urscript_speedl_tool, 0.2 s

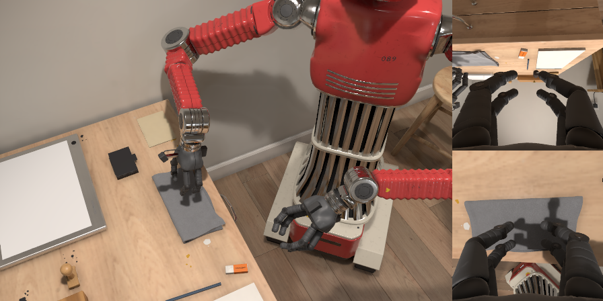R -175 1105 810, -21 96 -18, -44 7 90, 43, tips 18 -30 147, 18 30 146, -18 32 147, -18 -30 146. L 103 1043 584, -77 57 -27, 33 -1 -94, 34, tips 19 25 146, 18 -25 147, -18 -25 147, -18 25 147. Camera 1793, -3 76 65, 100 4 0

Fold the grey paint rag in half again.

speedl(in_tool([0.017, -0.034, -0.013, -0.04, -0.06, -0.01]), a=5) # right
rq_move(167) # right
set_thumb([0.000, 0.000, 0.000]) # right
set_index([0.000, 0.000, 0.000]) # right
set_middle([0.000, 0.000, 0.000]) # right
set_ring([0.000, 0.000, 0.000]) # right
speedl(in_tool([0.000, 0.000, 0.000, 0.00, 0.00, 0.00]), a=5) # left
rq_move(186) # left
set_thumb([0.000, 0.000, 0.000]) # left
set_index([0.000, 0.000, 0.000]) # left
set_middle([0.000, 0.000, 0.000]) # left
set_ring([0.000, 0.000, 0.000]) # left
